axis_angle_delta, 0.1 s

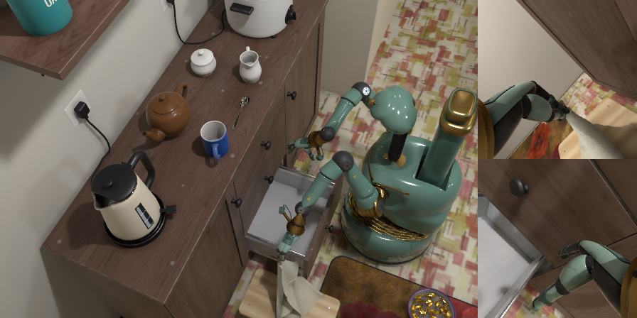R 394 37 405, 0 0 -100, 100 0 0, 81, tips 13 -10 103, 18 89 104, 3 90 105. L 300 469 403, 2 26 -97, -8 -96 -26, 0, tips 11 -37 105, 18 -39 104, 4 -36 104. Camera 16 1059 2068, 30 -46 -84, -90 -42 -10

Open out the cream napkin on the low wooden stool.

right position: 0.0 0.0 0.0; rotation: -0.18 0.76 -0.63 0.1
left position: 0.0 0.0 0.0; thumb: 0.6 -3.1 -1.7; index: -0.2 1.8 -1.0; middle: 0.0 0.8 -0.5
